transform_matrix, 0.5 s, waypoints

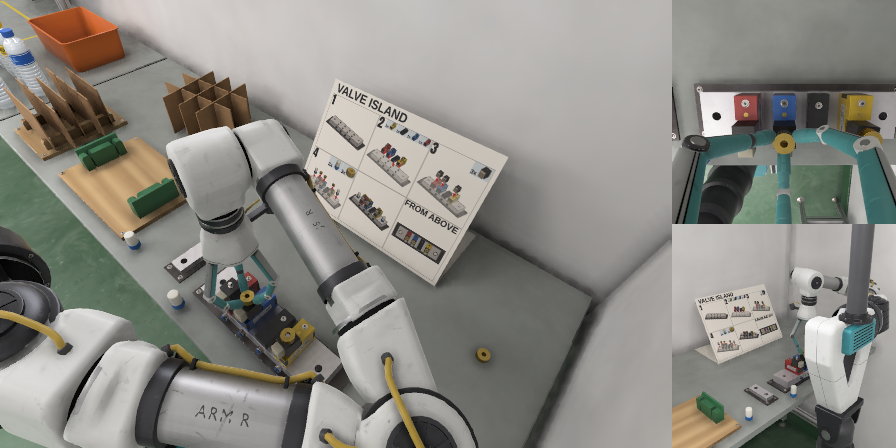R 297 -202 115, 0 0 -100, -50 -86 0, 19, tips 0 -17 199, 15 8 199, -12 7 199. Base. Camera 134 -532 696, 51 42 -75, 65 -76 2
matrix: 0.865 -0.502 0.001 0.297 -0.502 -0.865 -0.002 -0.202 0.001 0.002 -1.000 0.115; gripper: 0.019; thumb: 0.000 -0.017 0.199; index: 0.015 0.008 0.199; middle: -0.012 0.007 0.199
base: 0.000 0.000 0.000

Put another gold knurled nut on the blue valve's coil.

matrix: 0.865 -0.502 0.001 0.298 -0.502 -0.865 -0.002 -0.203 0.002 0.002 -1.000 0.110; gripper: 0.004; thumb: 0.001 -0.007 0.196; index: 0.002 0.000 0.194; middle: 0.000 -0.001 0.194
